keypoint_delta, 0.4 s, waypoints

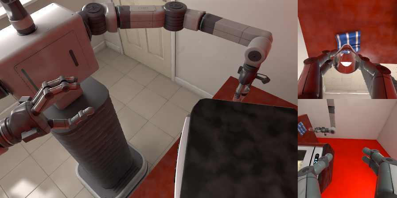R -191 369 303, 89 -4 46, -7 -100 7, 74, tips 0 -46 145, 12 45 147, -12 45 147. L 348 783 631, -2 100 -1, -65 -2 -76, 40, tips 0 28 145, 12 -30 146, -12 -29 147. Camera 1868, -7 78 62, 100 9 0

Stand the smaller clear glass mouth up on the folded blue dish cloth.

R500500501500504499499495500t500501500m500501500 L501552497512501512493499490t500479493i500516496m500519495
